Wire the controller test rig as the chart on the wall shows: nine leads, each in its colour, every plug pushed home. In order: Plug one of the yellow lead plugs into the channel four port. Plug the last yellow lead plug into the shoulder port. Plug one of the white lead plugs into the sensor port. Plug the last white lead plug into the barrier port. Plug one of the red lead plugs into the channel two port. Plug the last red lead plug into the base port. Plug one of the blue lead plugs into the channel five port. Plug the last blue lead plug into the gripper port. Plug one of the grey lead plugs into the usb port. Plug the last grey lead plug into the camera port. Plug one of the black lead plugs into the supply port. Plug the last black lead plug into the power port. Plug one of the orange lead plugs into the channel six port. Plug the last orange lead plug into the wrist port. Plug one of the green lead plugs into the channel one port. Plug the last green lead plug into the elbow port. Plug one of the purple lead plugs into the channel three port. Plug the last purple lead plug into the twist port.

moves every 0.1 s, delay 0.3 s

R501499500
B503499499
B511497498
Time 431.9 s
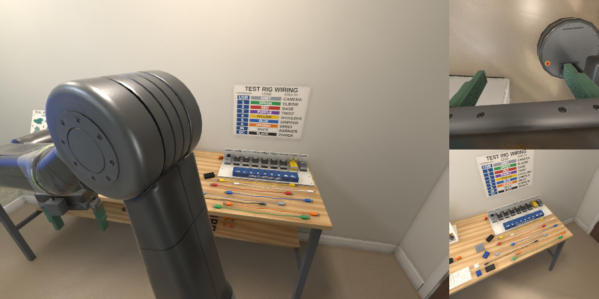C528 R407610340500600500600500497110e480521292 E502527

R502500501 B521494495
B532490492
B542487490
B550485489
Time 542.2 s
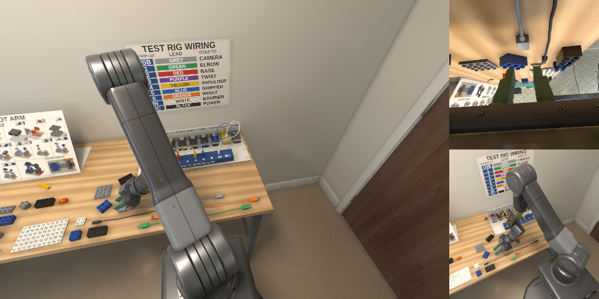C544 R394683350422562488516500401025e444552353 E488544

R501510498
R500506499
hold
hold
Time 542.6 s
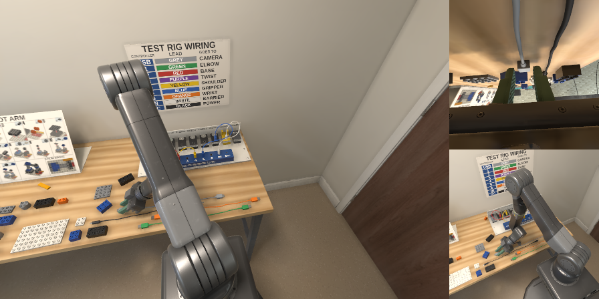C544 R395689350422561487516500401025e443558358 E488544

R501499499500500500475
hold
hold
hold
hold
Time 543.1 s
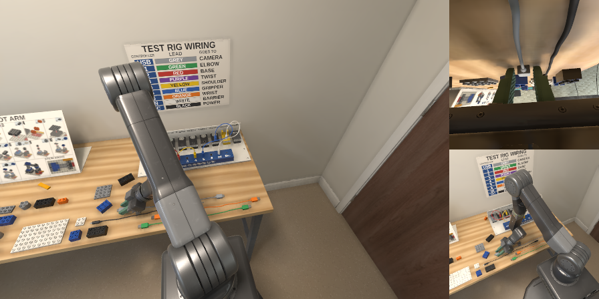C544 R395690350422562487516500401024e443559358 E488544

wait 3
R501486501
R502472503500500498500
R507462508501499492500
R512459514502499486500
R517468523504500479500
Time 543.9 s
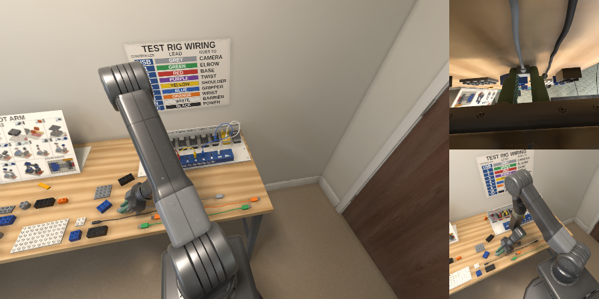C544 R395688350422561487516500401016e443557357 E488544

R519480529506500474500
R519488534506500472500
R519491535506500471500
R519493535507500470500
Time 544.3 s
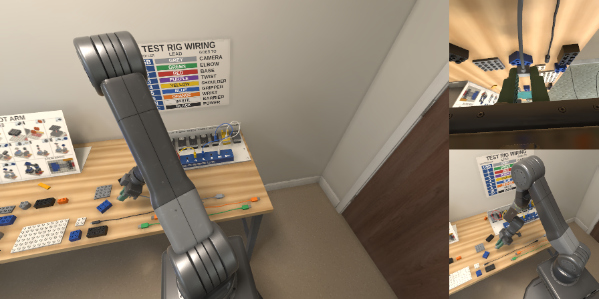C544 R400673356435575488517499401016e448537340 E488544

R520493537507500468500
R521492538507500466500
R523493540508499465500
R524494541508499464500
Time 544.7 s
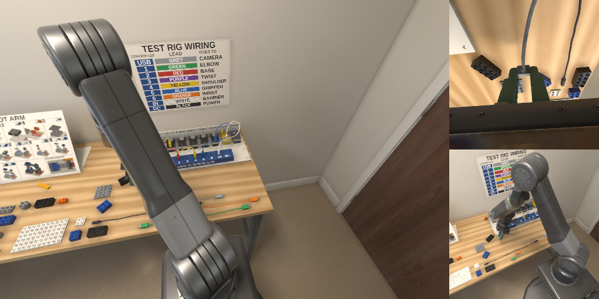C544 R409668372477597496518500402016e444533329 E488544

R524496543508500464500
R523499544507500465500
R520509543505500471500
R515520538504499478500
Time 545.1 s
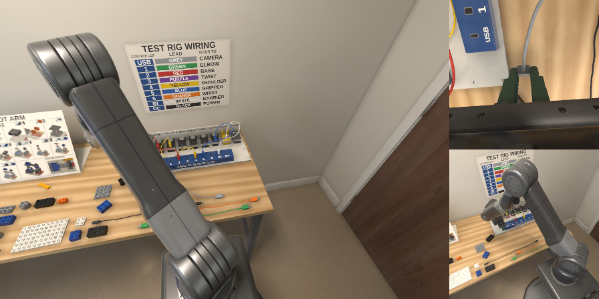C544 R418665390527596505519500402016e434543334 E488544

R508523526503499487500
R503520514
R501511505
hold
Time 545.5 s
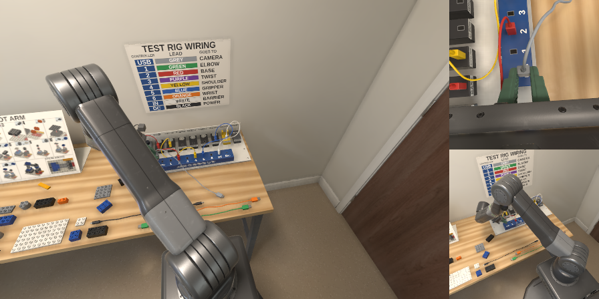C544 R425670407560579512519500402016e425561345 E488544

hold
hold
R502500500
hold
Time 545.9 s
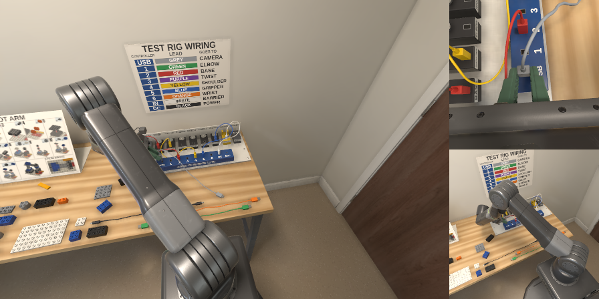C544 R425674409562578513520500402016e424564347 E488544

R503500500
hold
hold
hold
R501500498
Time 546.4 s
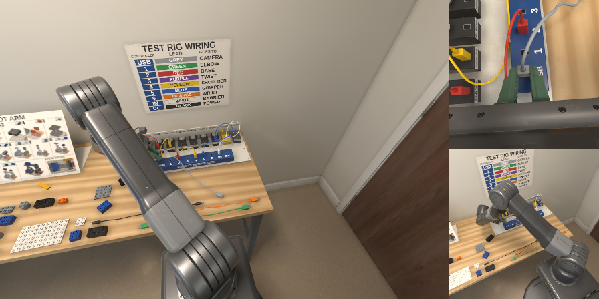C544 R425674409562578512519500402016e424564347 E488544

R500501496
R500502497
R501503498
R501503499
R501504500
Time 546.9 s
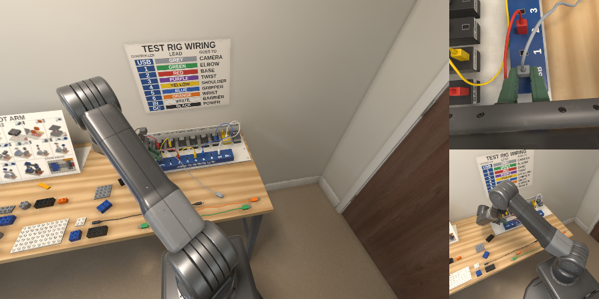C544 R425675409562578512520500402016e424564347 E488544

R501505500
R501505499
R501503499
hold
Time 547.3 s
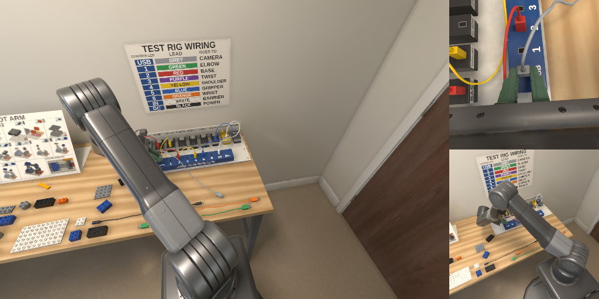C544 R425677409562578512519500402016e423565348 E488544

R501502499
hold
hold
R502504499499500501500
R502506499499500502500
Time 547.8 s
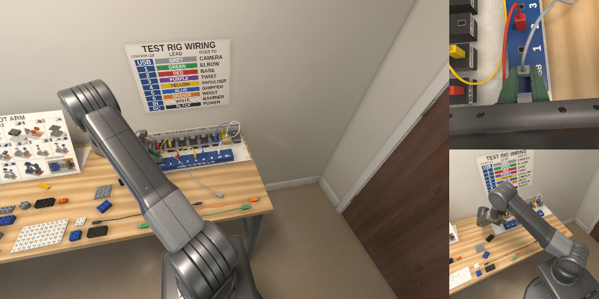C544 R425677409562577513519500402016e423566348 E488544

R503509499
R504511499500500503500
R503509499
hold
R502504498499501500500
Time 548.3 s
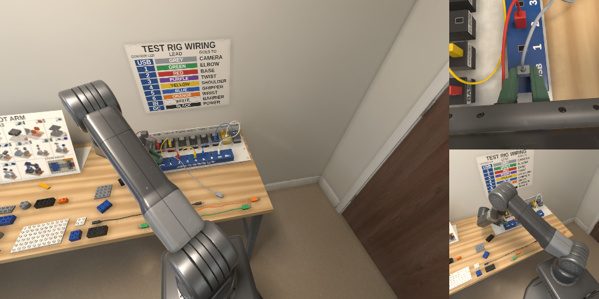C544 R425679409561578513520500402016e423566349 E488544

R501499498
R501498497500500500500
hold
hold
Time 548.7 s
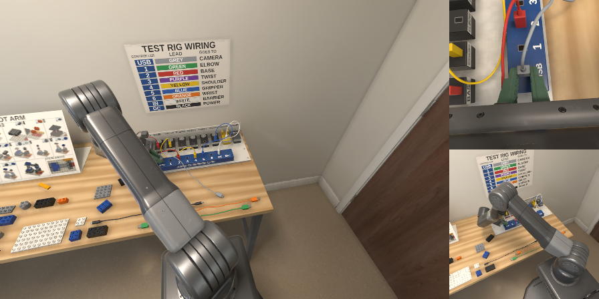C544 R425679409561578512519500402016e423566348 E488544

hold
R501498498499501500515
R501498498499501499509
hold
R501498498500500500500
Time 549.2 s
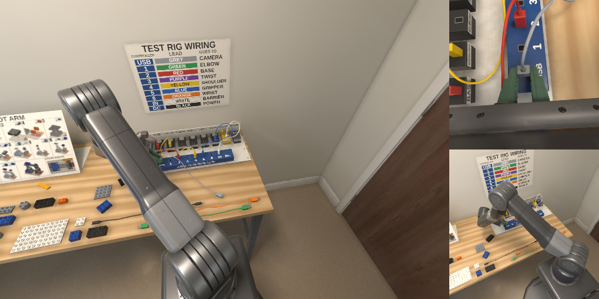C545 R425679408561578513520501402016e423566348 E488544

hold
R501499499
hold
hold
